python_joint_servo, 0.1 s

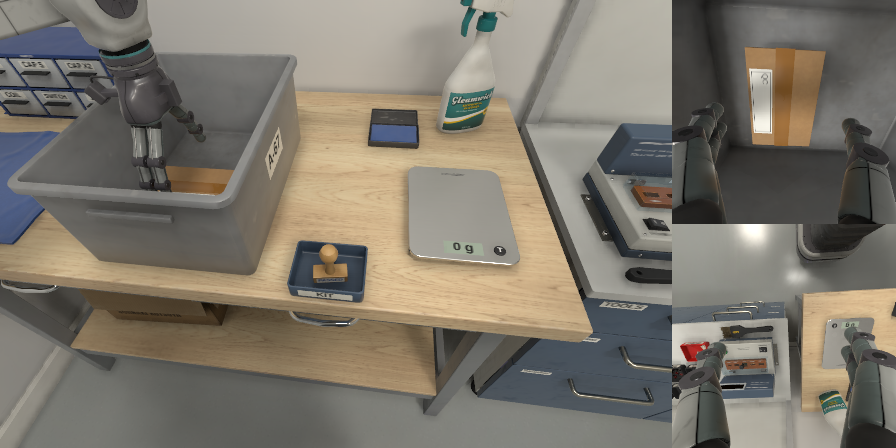R joints 151 66 -106 94 -69 116 120, 489 -361 296, 0 0 -100, 0 100 0, 126, tips 0 -75 146, 12 74 147, -12 74 147. L joints 138 54 -122 85 -71 88 25, 615 328 117, 0 0 -100, 100 0 0, 126, tips 0 75 146, 12 -74 146, -12 -74 146. Torso joints 149. Camera 225 12 453, 64 11 -76, 13 -99 -4
right.servo_j([2.639, 1.156, -1.842, 1.639, -1.208, 2.018, 2.092])
right.gripper.move(0.126)
right.move_thumb(0.000, -0.075, 0.146)
right.move_index(0.012, 0.074, 0.147)
right.move_middle(-0.012, 0.074, 0.147)
left.servo_j([2.417, 0.946, -2.132, 1.481, -1.233, 1.535, 0.430])
left.gripper.move(0.126)
left.move_thumb(0.000, 0.075, 0.146)
left.move_index(0.012, -0.074, 0.146)
left.move_middle(-0.012, -0.074, 0.146)
torso.move(0.149)

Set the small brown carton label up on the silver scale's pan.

left.servo_j([2.398, 0.952, -2.135, 1.491, -1.245, 1.512, 0.434])
left.move_thumb(0.000, 0.075, 0.145)
